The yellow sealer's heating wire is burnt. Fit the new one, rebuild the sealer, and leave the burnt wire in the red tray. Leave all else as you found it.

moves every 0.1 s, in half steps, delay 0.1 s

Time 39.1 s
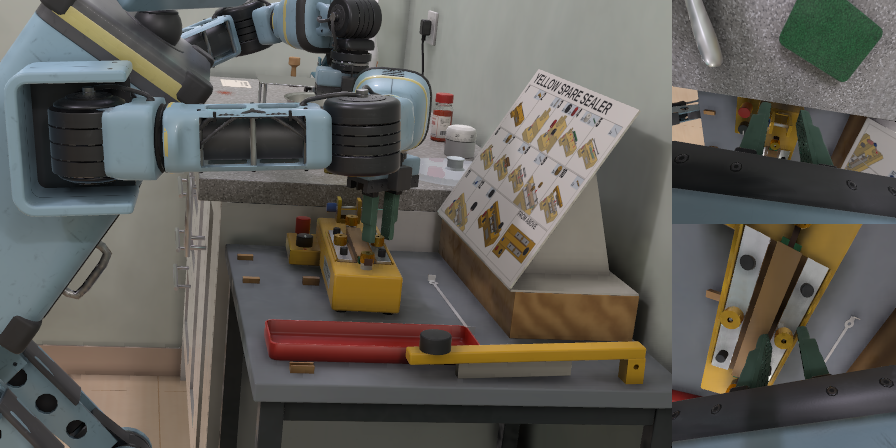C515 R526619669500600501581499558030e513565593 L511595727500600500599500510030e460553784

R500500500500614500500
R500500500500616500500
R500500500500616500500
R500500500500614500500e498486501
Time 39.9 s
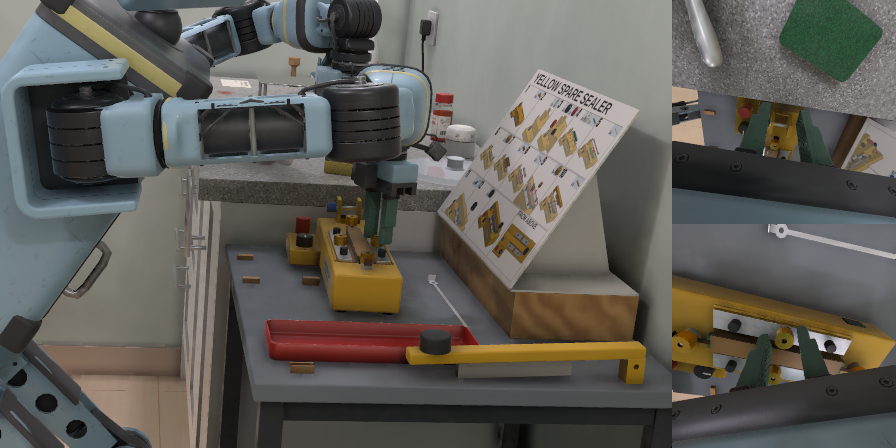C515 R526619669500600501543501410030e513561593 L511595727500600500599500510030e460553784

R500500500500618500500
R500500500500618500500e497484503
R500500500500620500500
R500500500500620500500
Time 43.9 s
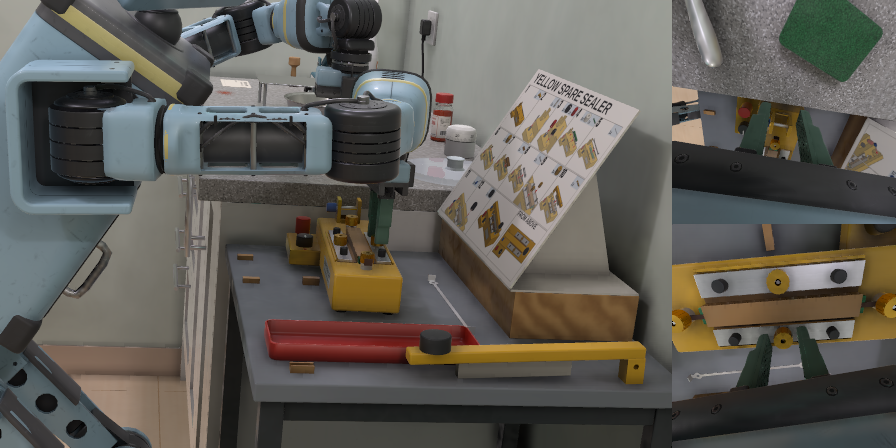C515 R526619669500600501496499600030e513566593 L511595727500600500599500510030e460553784

R500500500500618500500
R500500500500616500500
R500500500500616500500
R500500500502614499500
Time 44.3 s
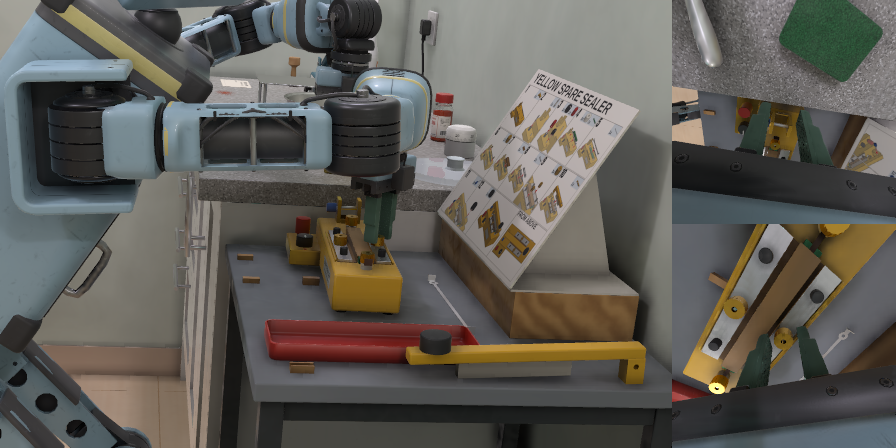C515 R526619669500600500575500566030e513565593 L511595727500600500599500510030e460553784

R500500500502614499500
R500500500500614500500e499488498
R500500500500616500500
R500500500500616500500
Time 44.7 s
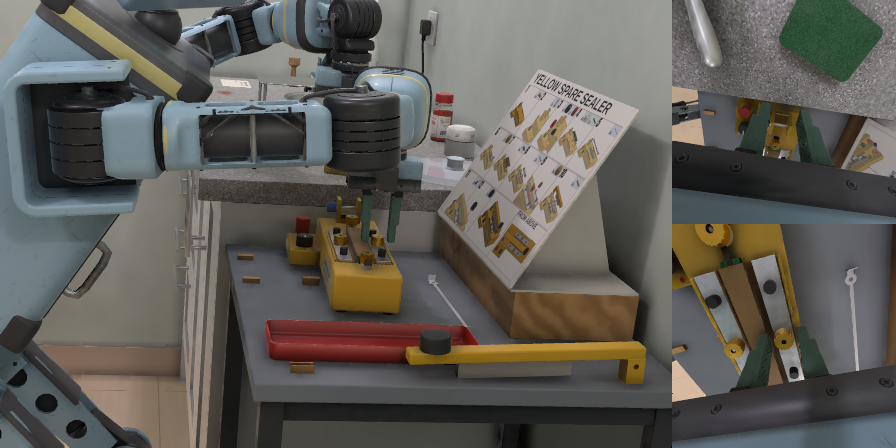C515 R526619669500600501600500497030e513564593 L511595727500600500599500510030e460553784

R500498500500616500500
R500500500500614500500
R500500500500616500500e498486501
R500500500500618500500
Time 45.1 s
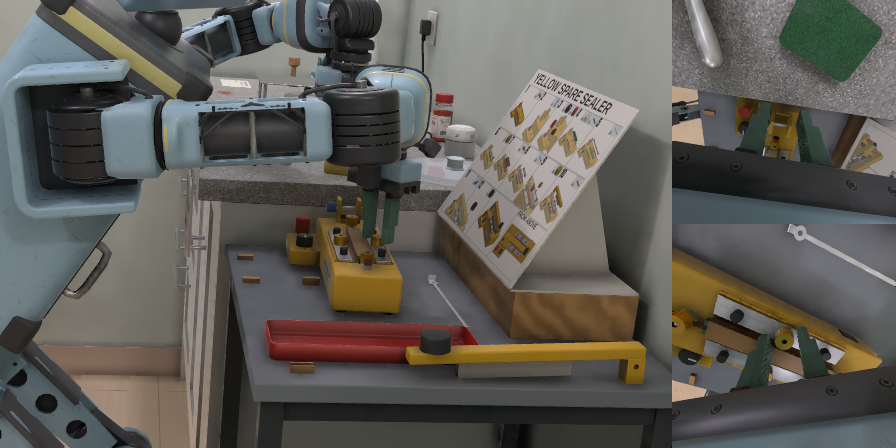C515 R526619669500600501553501415030e513562593 L511595727500600500599500510030e460553784

R500500500500620500500
R500500500500620500500
R500500500500618500500
R500500500500618500500e497486500
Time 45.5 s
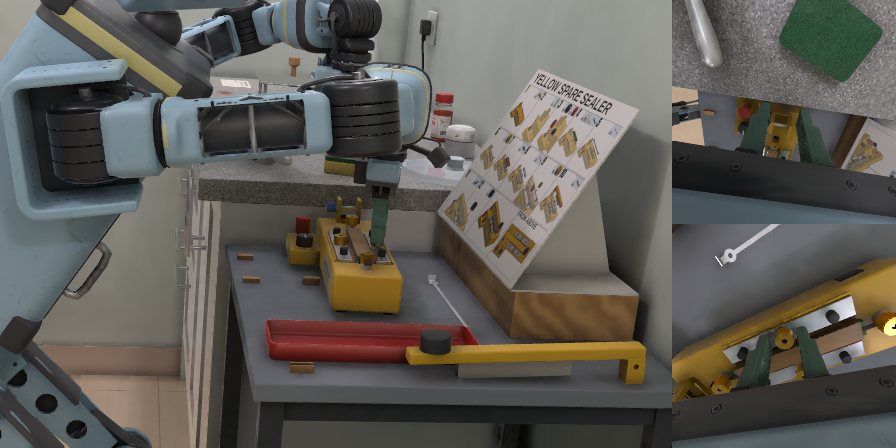C515 R526619669500600501477501403030e513560593 L511595727500600500599500510030e460553784

R500500500500618500500
R500500500500572500493
R500500500500480500500
R500500500500410500487
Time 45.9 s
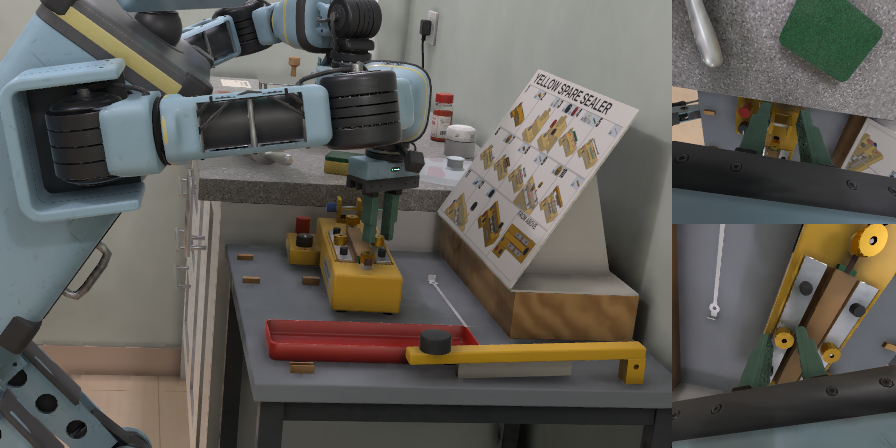C515 R526619669500600501425501434023e512558594 L511595727500600500599500510030e460553784

R500500500500384500500
R502500499500380500500e502508499
R503500500500380500500
R503500500500380500500
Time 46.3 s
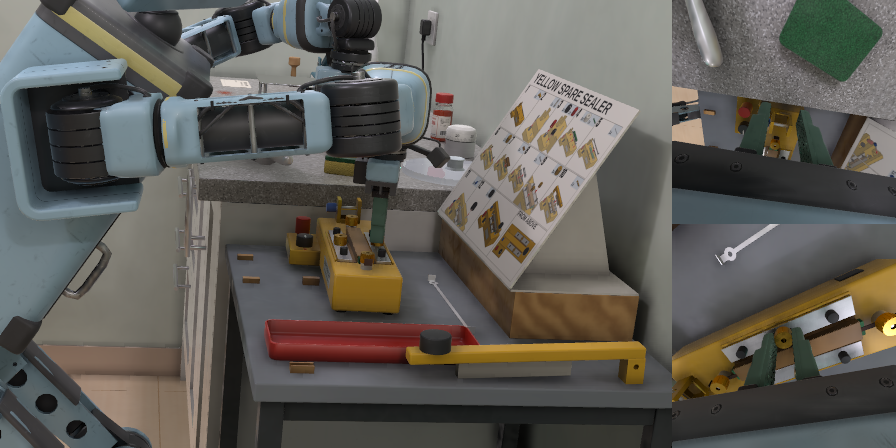C515 R526619669500600501512501401019e513561593 L511595727500600500599500510030e460553784

R501500502500382500500
R501500502502382499500
R501500502502384499500
R501500502500384500500
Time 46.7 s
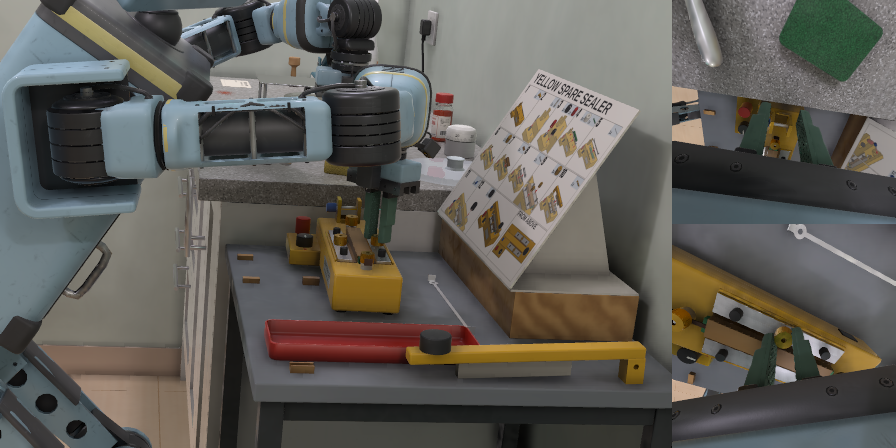C515 R526619669500600501578500438019e513563593 L511595727500600500599500510030e460553784

R501500502500384500500e500502500
R500500503500384500500
R500500503500384500500
R500500503501384502500
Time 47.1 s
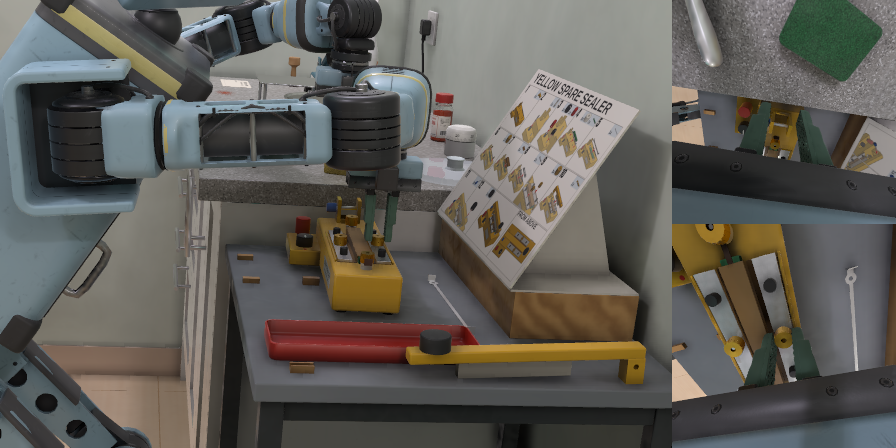C515 R526619669500600500598499519019e513564593 L511595727500600500599500510030e460553784

R500500503501386502500
R500500503501386502500
R498500501500384500500
R498500501500382500500
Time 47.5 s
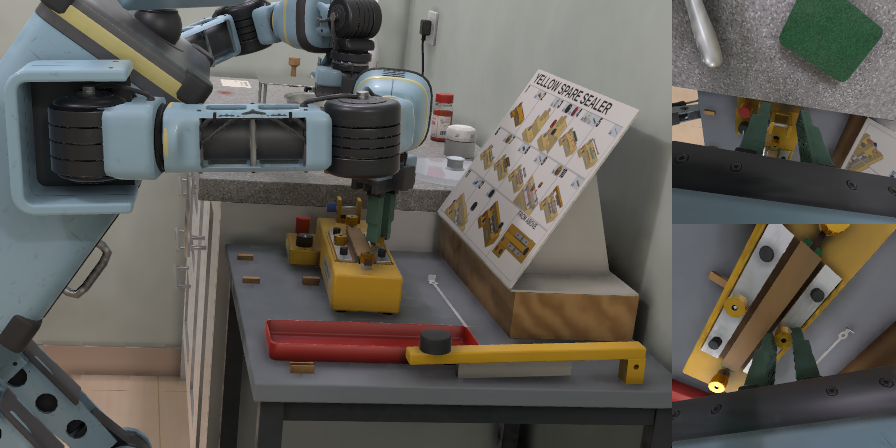C515 R526619669500600501539499592019e513566593 L511595727500600500599500510030e460553784

R498500501500384500500
R498500501500386500500
R498498501500386500500e500498500
R498498501500386500500
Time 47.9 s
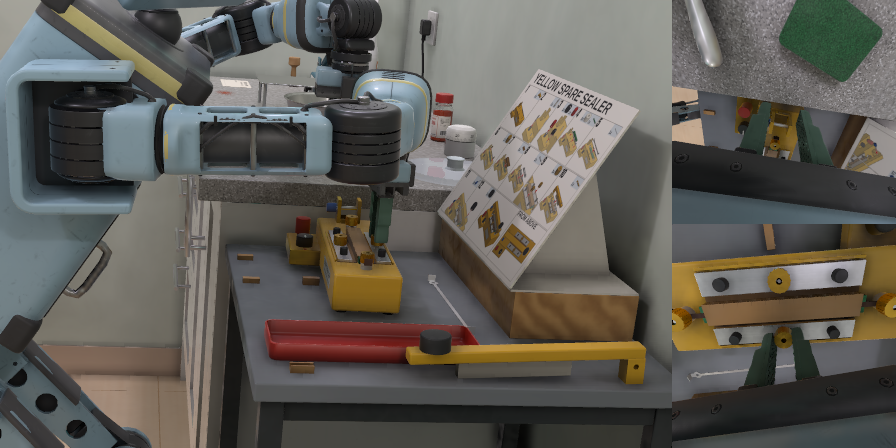C515 R526618669501600501465499594019e513568593 L511595727500600500599500510030e460553784

R498496501498386501500
R500494500498390501500
R500496500500424500500
R500500500500470500500
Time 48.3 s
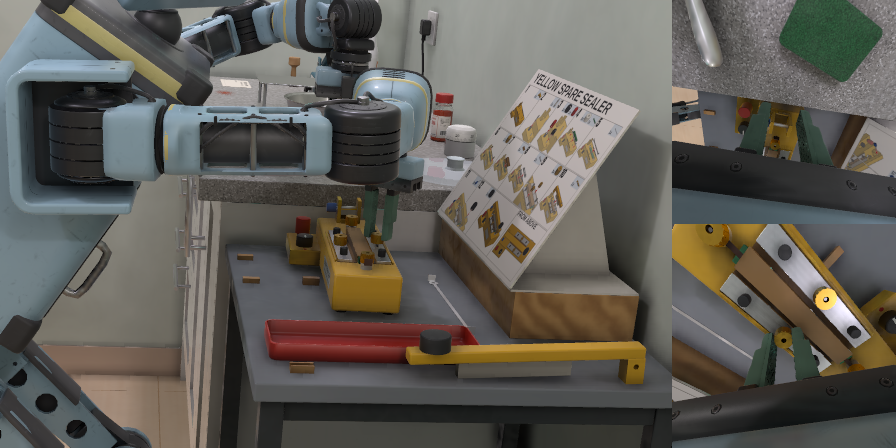C515 R526618669500600501407500536019e513568593 L511595727500600500599500510030e460553784

R500500500500494500500
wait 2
R500498500
R500496500
R500492500
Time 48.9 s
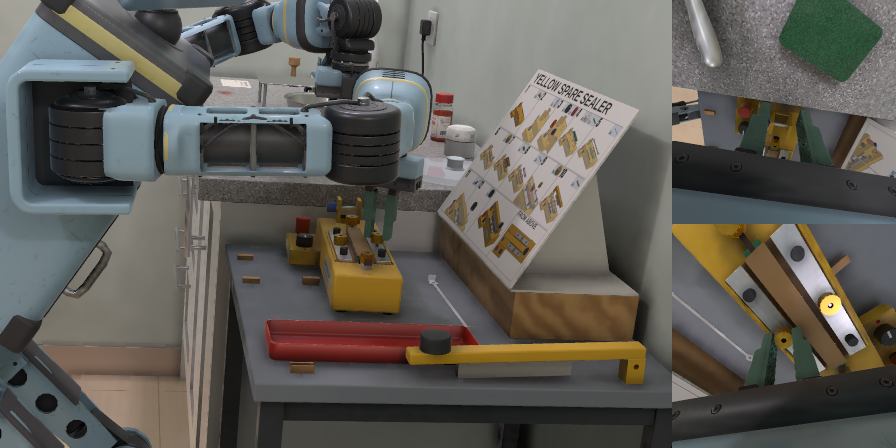C515 R526618669500600501406500533019e513568593 L511595727500600500599500510030e460553784

R500488497500502500500
R503480482500522500500
R508474460500546500500
R512484439500576500500
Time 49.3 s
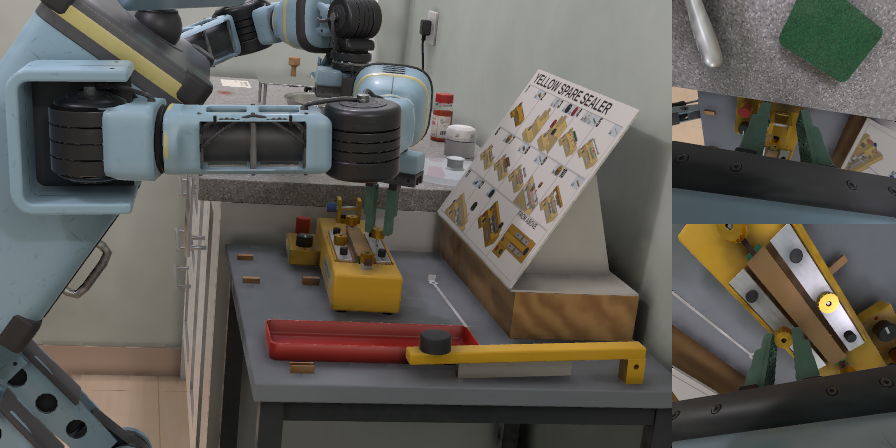C515 R527614667500600501410500544019e513566589 L511595727500600500599500510030e460553784

R516500425500600500500e493490428
R518510418500612500500
R517512419500616503500
R515514421500614503500
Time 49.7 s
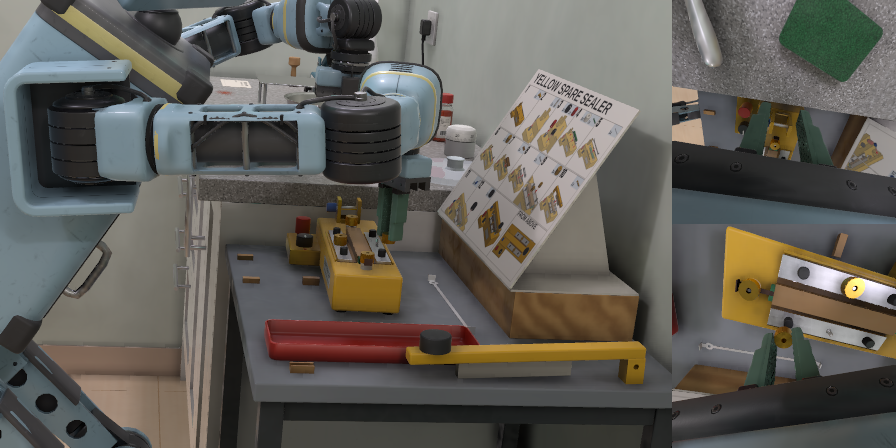C515 R530614650501600501465499594019e512565573 L511595727500600500599500510030e460553784

R518512418498614501500
R517514419499614498500e477500431
R515520421500616500500e475502435
R514536432500616500500e480512450
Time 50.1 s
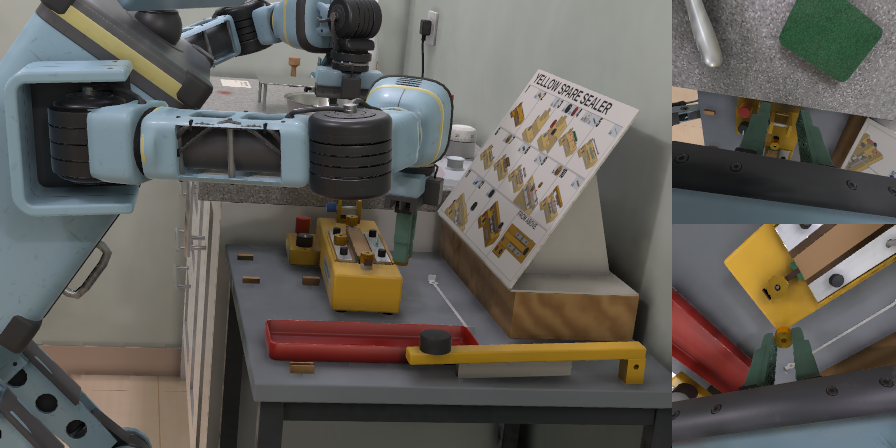C515 R534617635500600501538499592019e509566562 L511595727500600500599500510030e460553784

R511556450498612501500e483522460
R506566469498594501500
R503564487499570498500
R501550494499540498500
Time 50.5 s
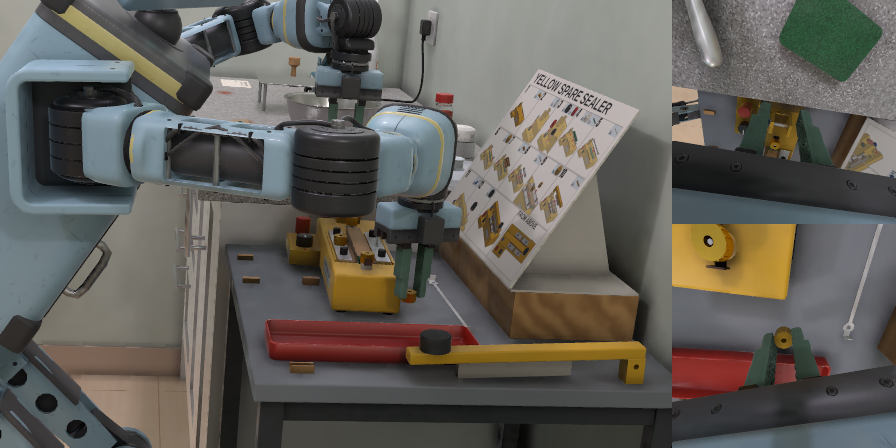C515 R537629623500600501595500530019e505572553 L511595727500600500599500510030e460553784

R500532500
R500518500
R500512500500500500500
R500506500
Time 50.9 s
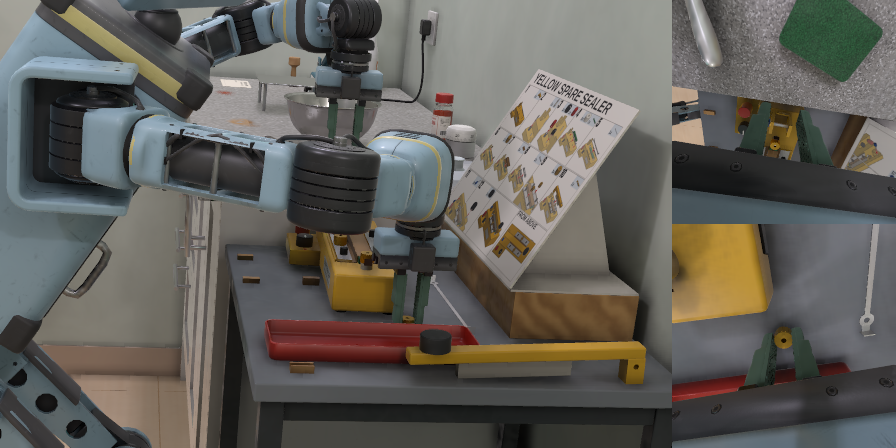C515 R537636623500600501598500519019e505574553 L511595727500600500599500510030e460553784

hold
hold
R500502500500500500514
R500500500500500500511
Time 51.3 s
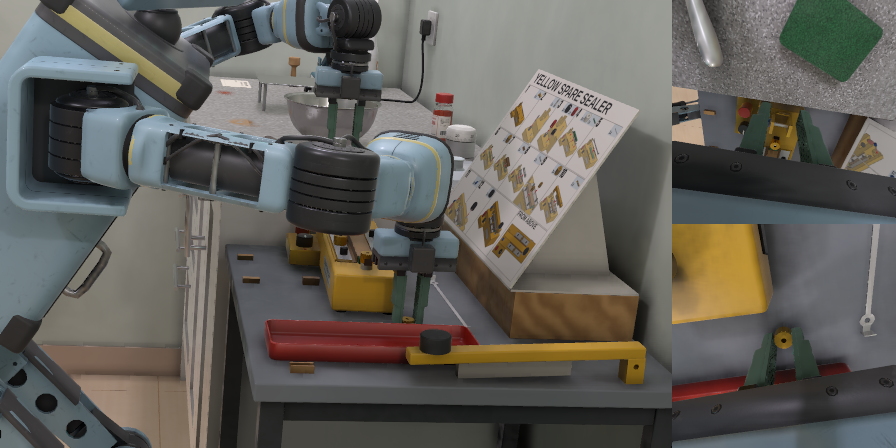C515 R537636623500600501598500518020e505574553 L511595727500600500599500510030e460553784

R500496500
R500492500
R500486500
R500480500500506500500
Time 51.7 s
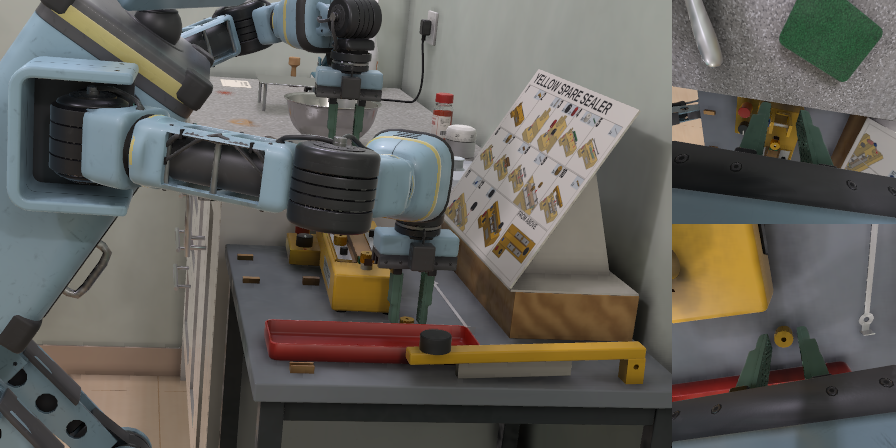C515 R537634623500600501598500518030e505573553 L511595727500600500599500510030e460553784

R500464500500532500500
R500446500500564500500
R496432508500586500500e501464504
R491428518500598500500e502458509
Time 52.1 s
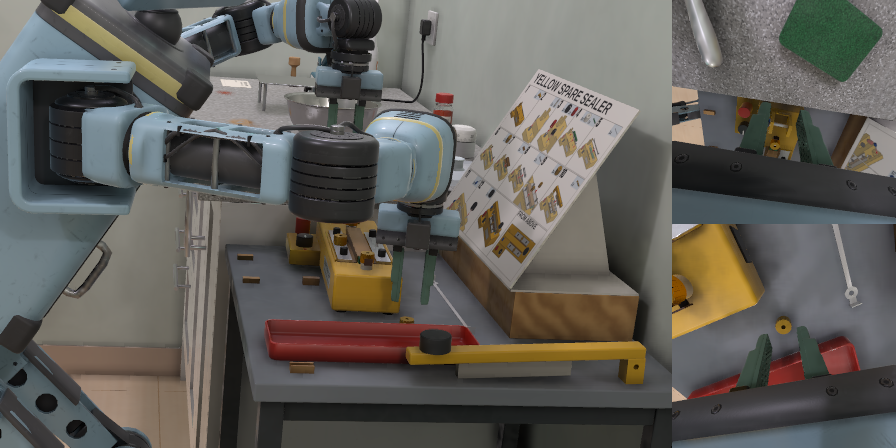C515 R536623624500600501597500477030e505568553 L511595727500600500599500510030e460553784

R484440534500600500500e508462522
R475458549498598501500e513468536
R468476559498596501500
R465488565500596500500
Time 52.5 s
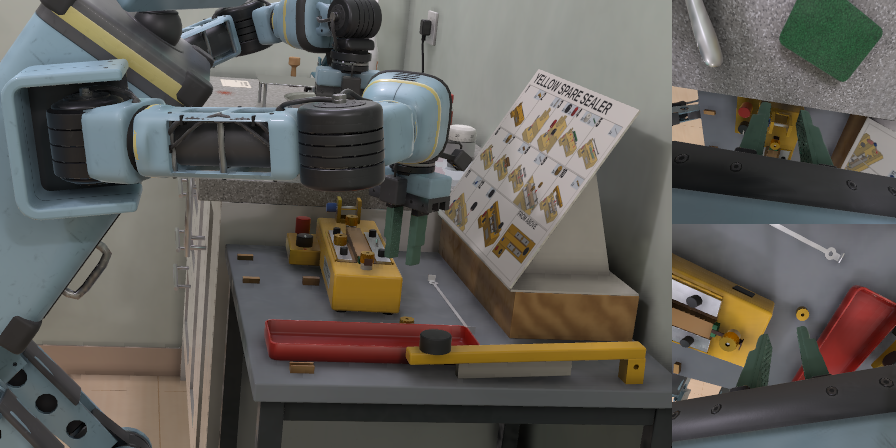C515 R532614631500600501563501422030e506562557 L511595727500600500599500510030e460553784

R465496565500596500500
R465498567500596500500e513474554
R465498567500596500500e504436562
R464496570500598500500e499428568
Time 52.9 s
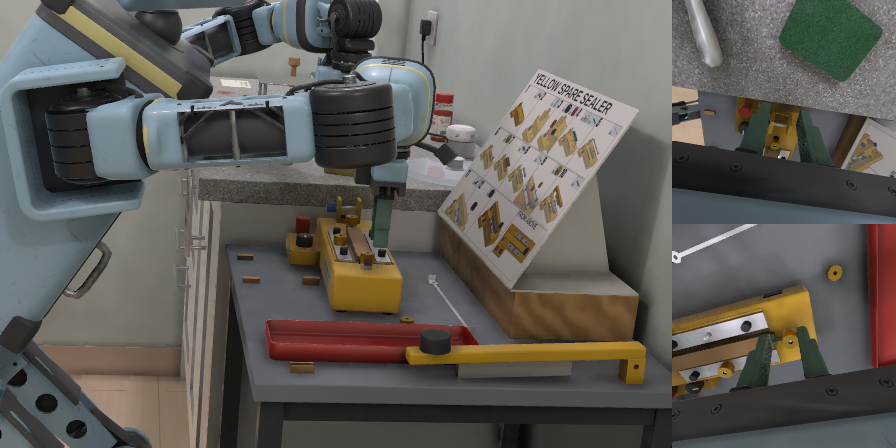C515 R524613646500600501497501400030e509558568 L511595727500600500599500510030e460553784

R465496567500600500500e499450568
R465498567500600500500
R465502565500598500500
R470512558500590500500
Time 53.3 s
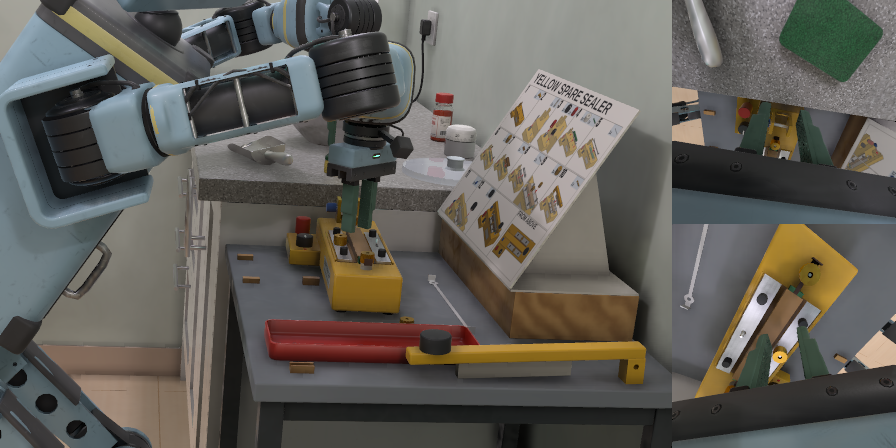C515 R515612662500600501423500436030e509545587 L511595727500600500599500510030e460553784

R477520542500570500500
R489516522502538499500
R497510505
R500506500
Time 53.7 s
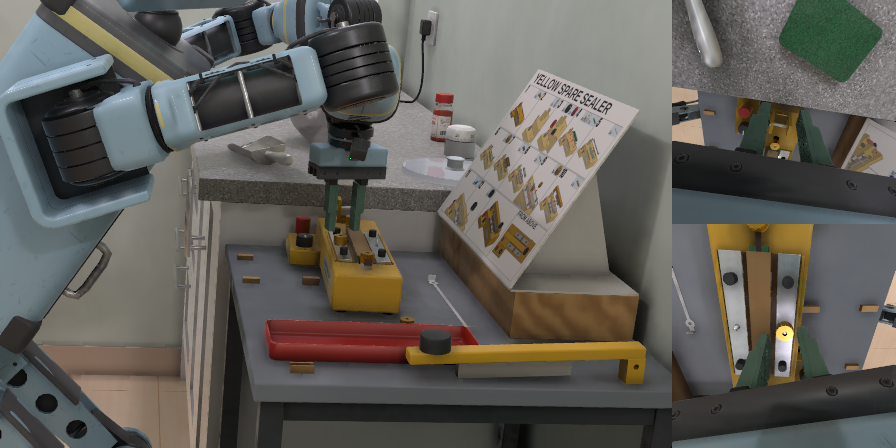C515 R512616668500600501407501464030e509545593 L511595727500600500599500510030e460553784

hold
hold
R499504498
R500508497
R500510497
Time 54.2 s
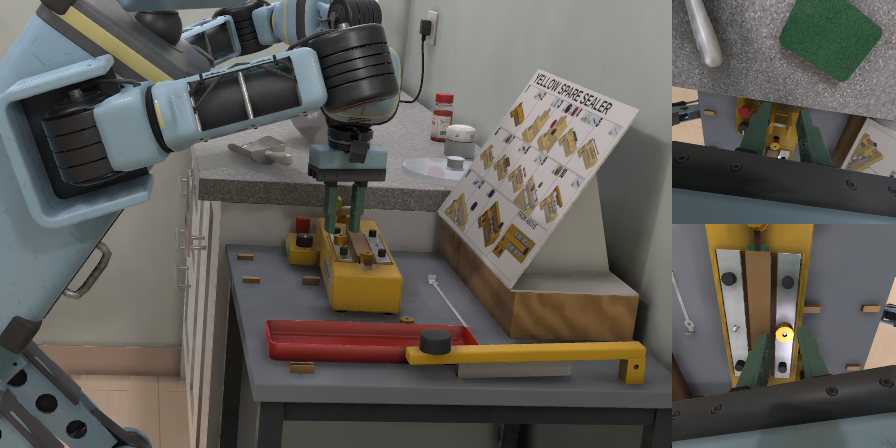C515 R511617668500600501407501464030e509546592 L511595727500600500599500510030e460553784

R500510500
R498508501
R498506501500500500480
hold
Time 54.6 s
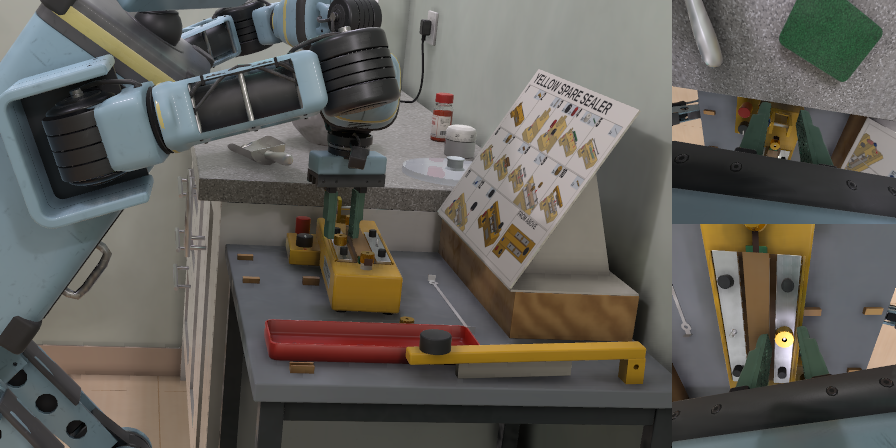C515 R511619668500600501407501464030e509546593 L511595727500600500599500510030e460553784

hold
hold
R500500500500492500500
R500500500500450500500
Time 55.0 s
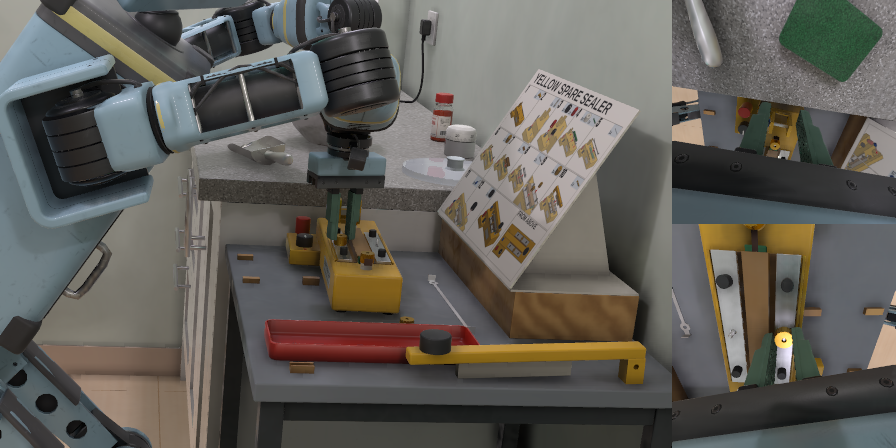C515 R511619668500600501407501463019e509547593 L511595727500600500599500510030e460553784

R500500500500408500500
R500500500500388500500e505514496
R500500500500382500500
R500500500500380500500
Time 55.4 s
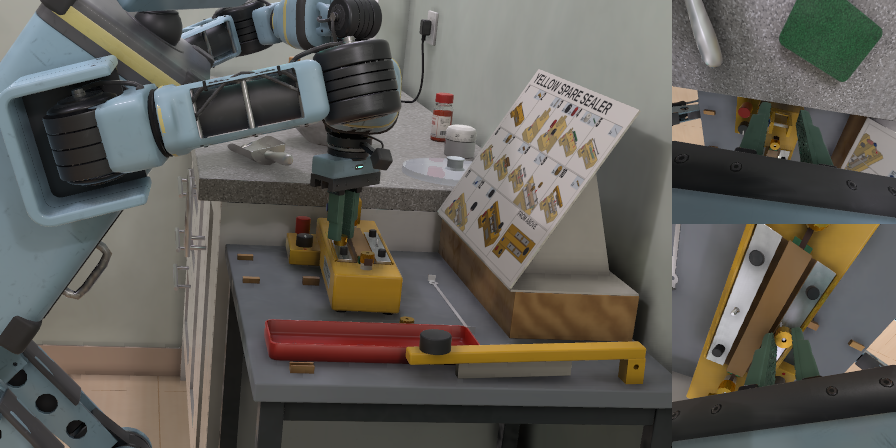C515 R511619668500600501442501419019e510549592 L511595727500600500599500510030e460553784

R500500500500384500500
R500500500500382500500
R500500500500382500500
R500500500500382500500
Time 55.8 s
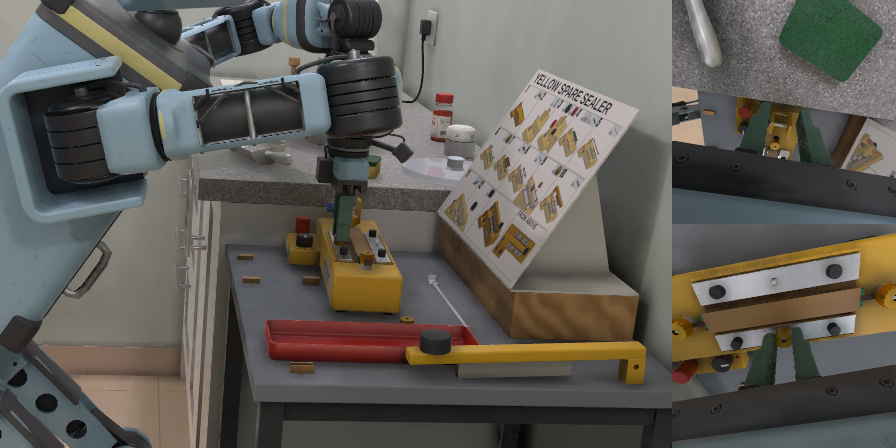C515 R511619668500600501537501407019e512555591 L511595727500600500599500510030e460553784

R500500500500382500500e503514500
R500500500500382500500
R500500500500382500500
R500500500500382500500e501508502
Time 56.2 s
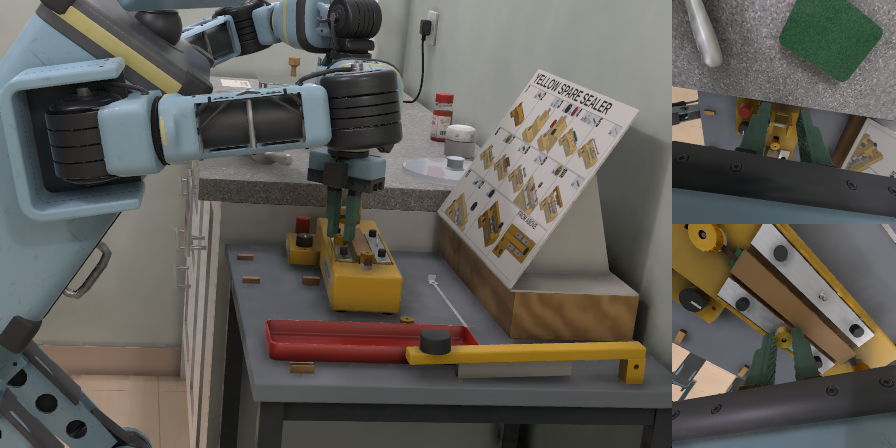C515 R511619668500600501592500460019e512558591 L511595727500600500599500510030e460553784

R500500500500382500500
R500500500500382500500
R500500500500382500500
R500500500500384500500
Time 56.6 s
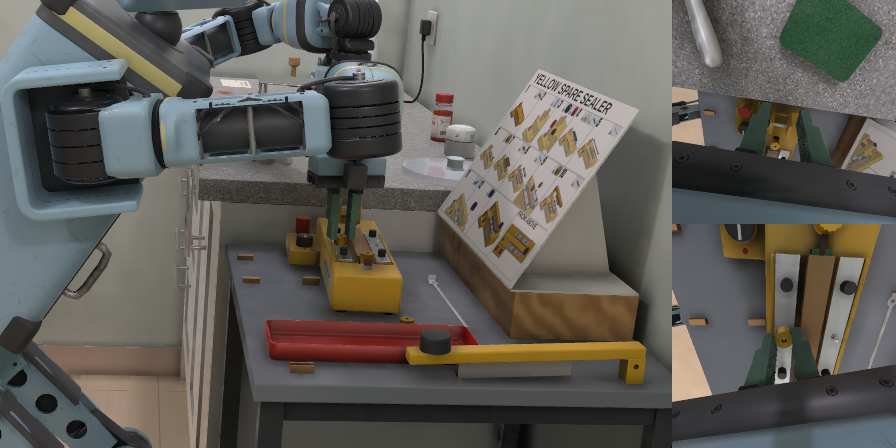C515 R511619668500600501589500546019e513560591 L511595727500600500599500510030e460553784

R500500500500384500500
R500500500500382500500e500502500
R500500500500382500500
R500500500500382500500
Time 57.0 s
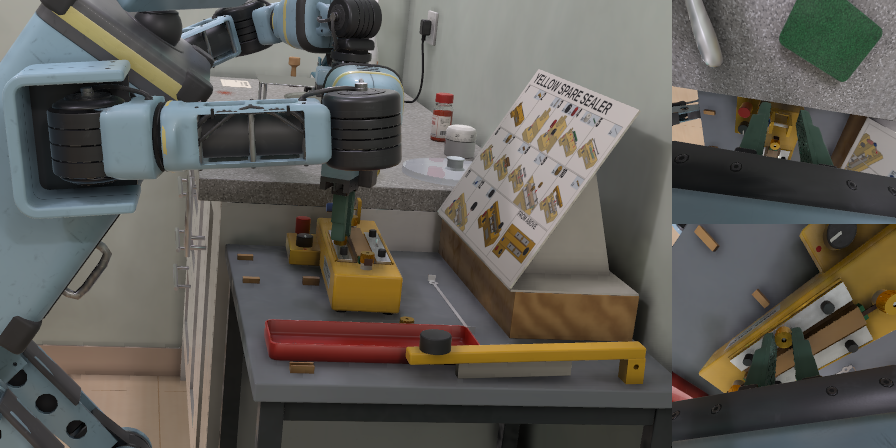C515 R511619668500600501510499599019e513563590 L511595727500600500599500510030e460553784

R500500500500382500500
R500500500500382500500
R500500500500382500500
R500500500500382500500
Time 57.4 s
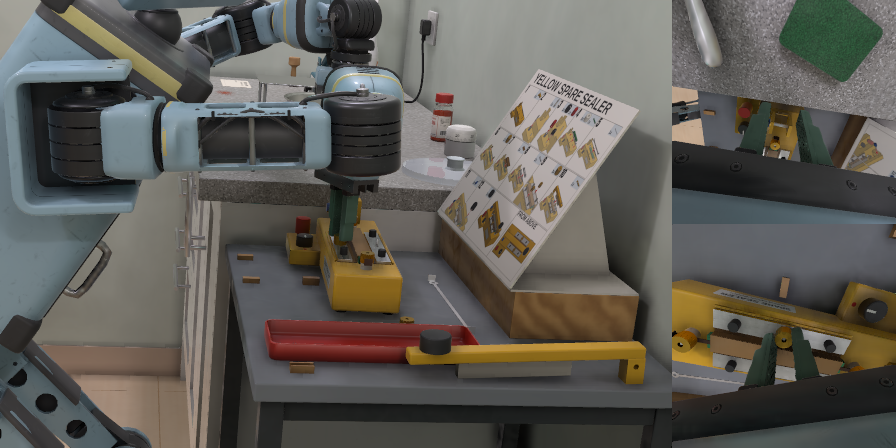C515 R512619668500600501429500571019e513566590 L511595727500600500599500510030e460553784

R498500501500390500500e500502497
R498500501500430500500
R498500501500476500500
hold
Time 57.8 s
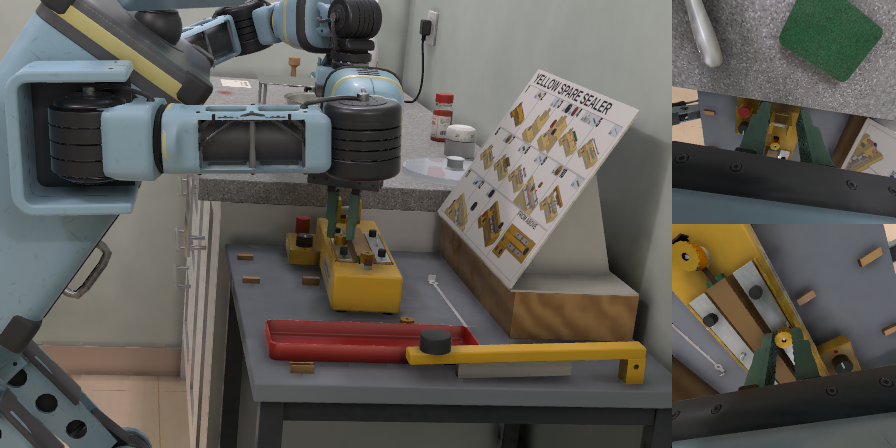C515 R512619668500600501401500515019e513566591 L511595727500600500599500510030e460553784

hold
R500500500500548500514
R500502500500596500511
R500500500500614500500
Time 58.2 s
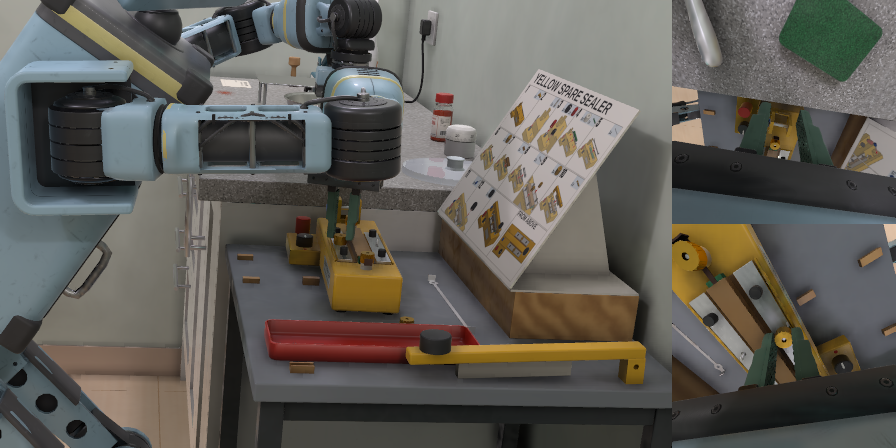C515 R511619668500600501404500528023e513566591 L511595727500600500599500510030e460553784

R500500500500618500500e499486498
R500500500500616500500
R500500500500614500500
R500500500500614500500
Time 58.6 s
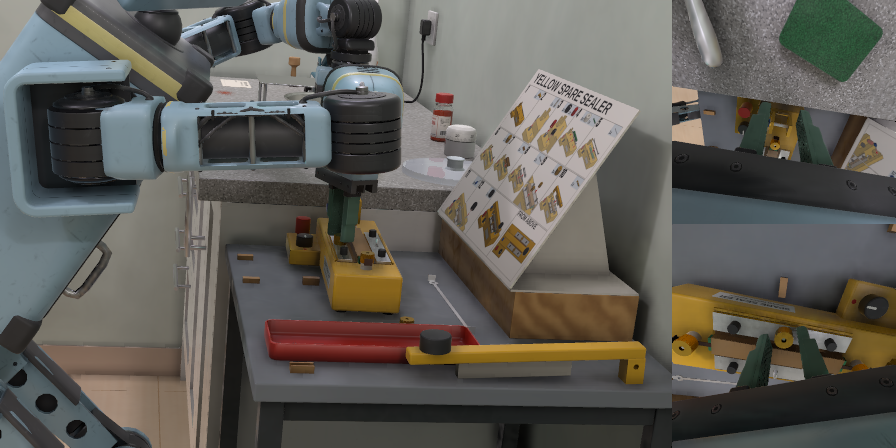C515 R511619668500600501460499592030e513564591 L511595727500600500599500510030e460553784

R500500500500618500500
R500500500500616500500e498486501
R500500500500614500500
R500500500500614500500
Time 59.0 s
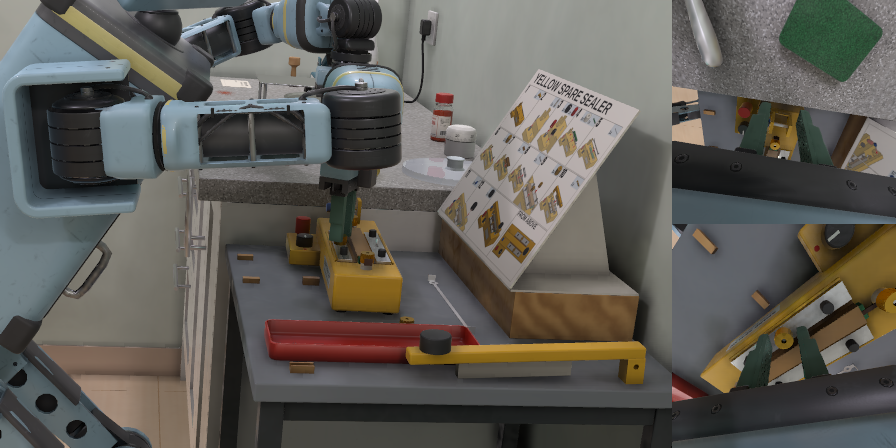C515 R511619668500600501553499585030e513562591 L511595727500600500599500510030e460553784

R500500500500618500500
R500500500500618500500e497484503
R500500500500618500500
R500500500500620500500
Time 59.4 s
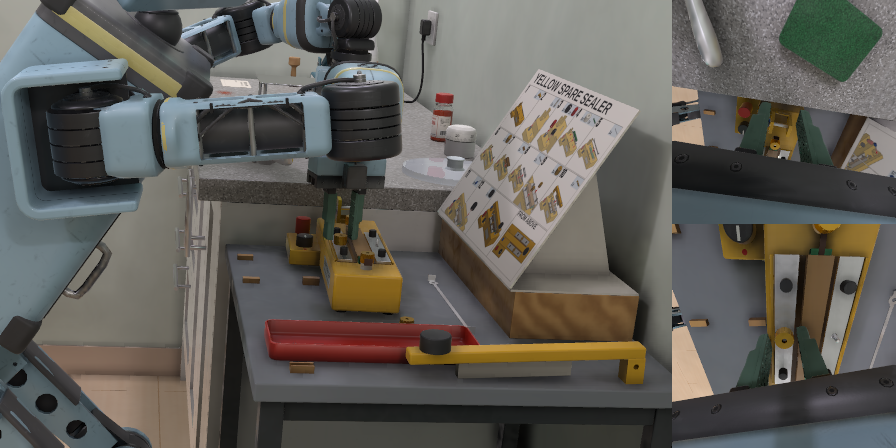C515 R511619668500600501599500513030e512559591 L511595727500600500599500510030e460553784

R502500499500620500500
R502500499499620498500
R500500500499618498500e496478501
R498500501500618500500
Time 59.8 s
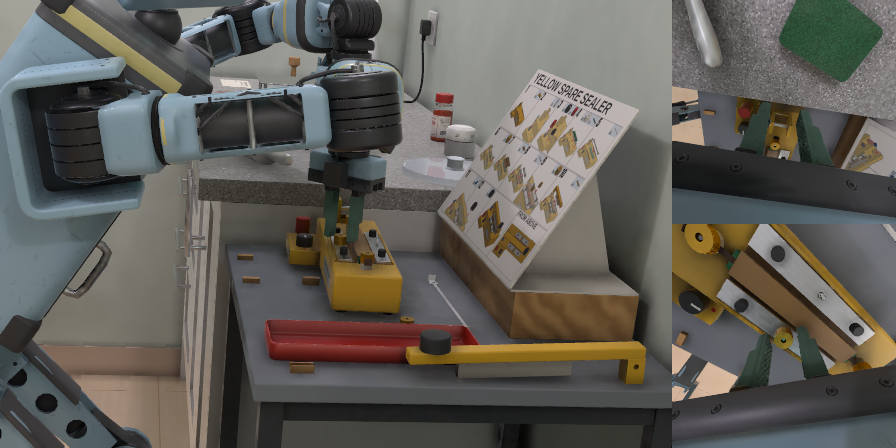C515 R512619668500600501579500438030e512557591 L511595727500600500599500510030e460553784

R500500500500620500500
R500500500502620499500
R502500499500618500500e494476502
R502500499500618500500
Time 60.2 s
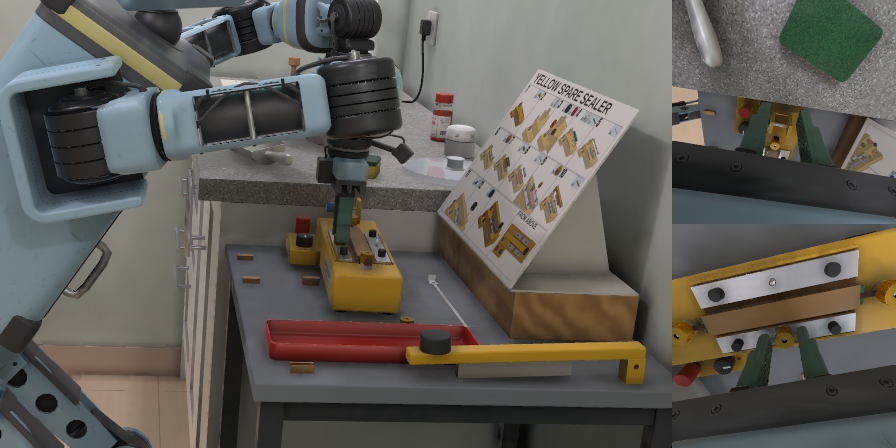C515 R511619668500600501501501400030e511553591 L511595727500600500599500510030e460553784

R500500500500616500493
R498500501500548500500
R500500500500452500484
R500500500500396500500
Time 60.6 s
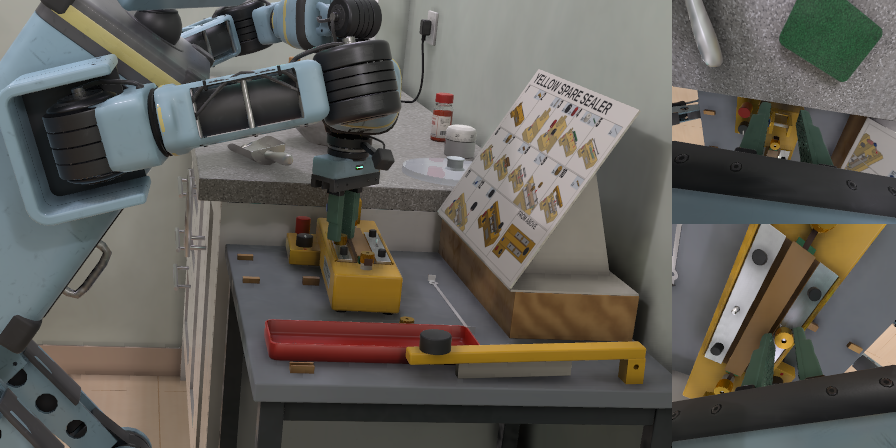C515 R511619668500600501438501422023e510550592 L511595727500600500599500510030e460553784

R500500500500382500500
R500500500500380500500
R500500500500380500500e503514497
R500500500500380500500
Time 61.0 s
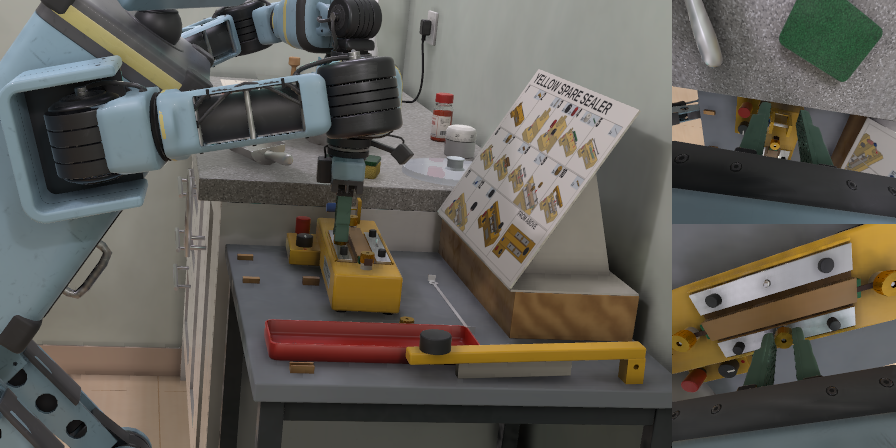C515 R511619668500600501515501401020e511554591 L511595727500600500599500510030e460553784

R500500500500382500500
R500500500500380500500
R500500500500382500500
R500500500500380500500e501508502
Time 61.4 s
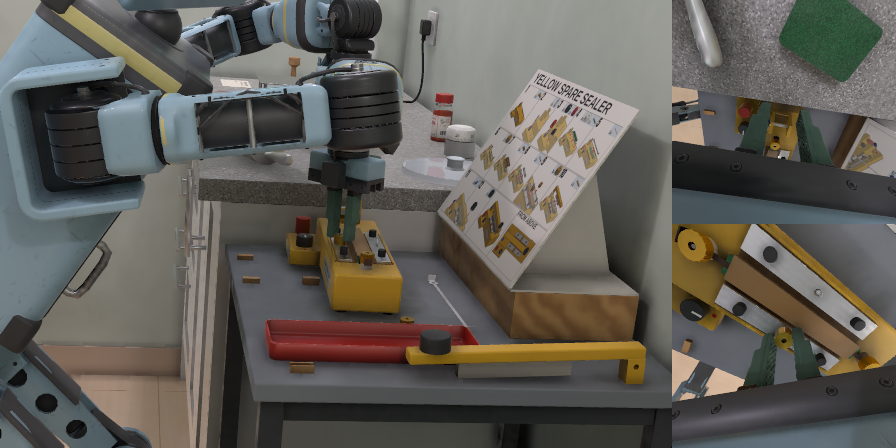C515 R511619668500600501587500450020e512558591 L511595727500600500599500510030e460553784

R500500500500380500500
R500500500500380500500
R500500500500382500500
R500500500500384500500
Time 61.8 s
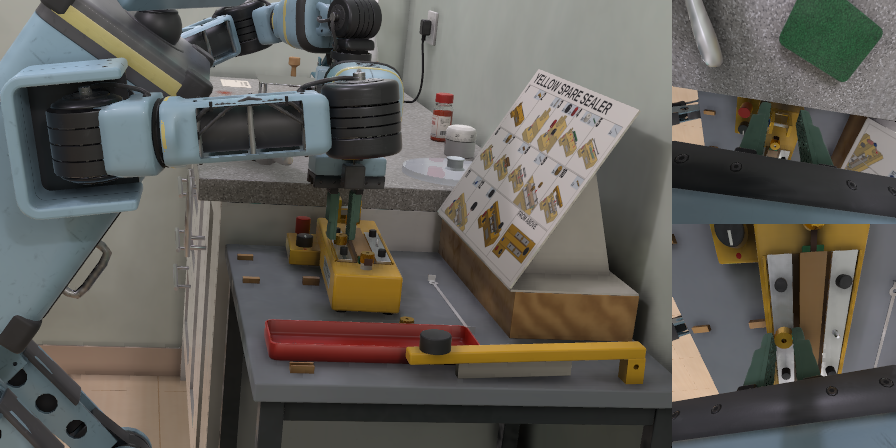C515 R511619668500600501593500537020e513560590 L511595727500600500599500510030e460553784

R500500500500384500500
R500500500500384500500e500502500
R500500500500382500500
R500500500500384500500
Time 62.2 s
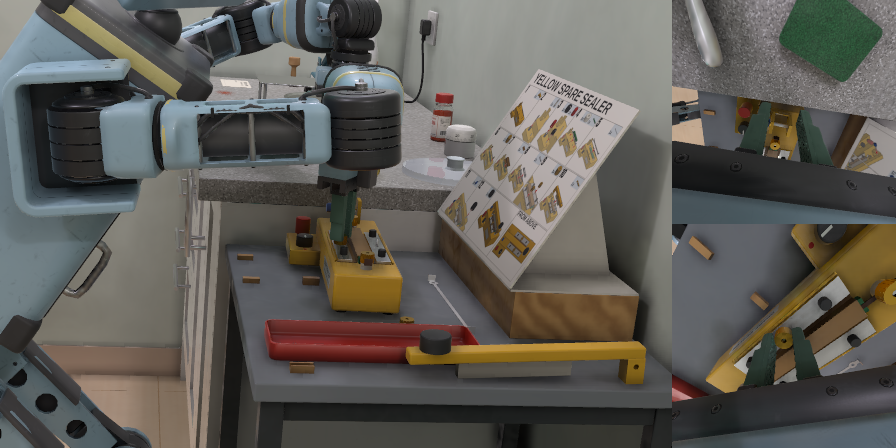C515 R511619668500600501531499595020e513563590 L511595727500600500599500510030e460552784

R500500500500384500500
R500500500500384500500
R500500500500384500500
R500500500500384500500
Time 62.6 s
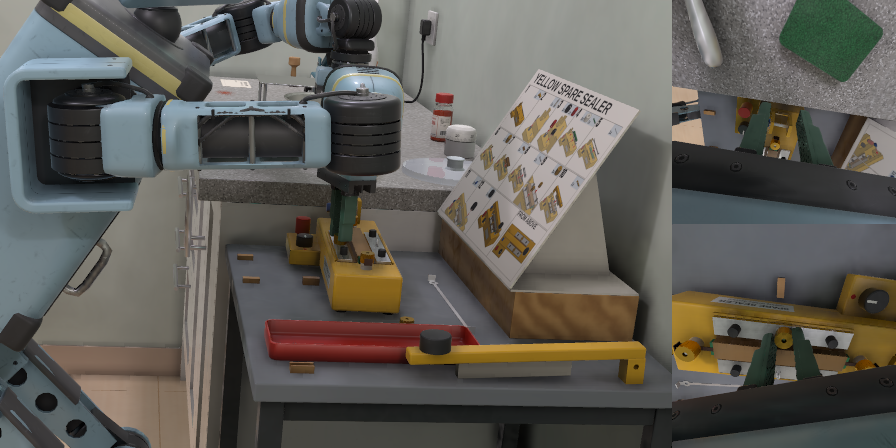C515 R512619668500600501447499585020e513565591 L511595727500600500599500510030e460552784

R498500501500384500500
R498500501500408500500
R498500501500452500500
hold
